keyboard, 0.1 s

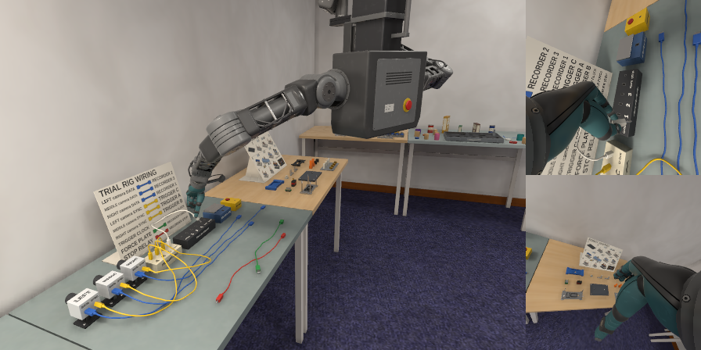R 431 59 1688, 0 100 0, -60 0 80, 96, tips 15 -12 123, 21 106 124, 4 106 125, -13 107 122. L -295 540 1194, -15 94 -30, 38 -22 -90, 1, tips 15 -35 124, 16 -56 125, 6 -45 63, -11 -43 56. Base. Camera 681, -1 30 95, 100 4 0

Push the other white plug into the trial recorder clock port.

L> a6 w1 k1 q3 j3 x1
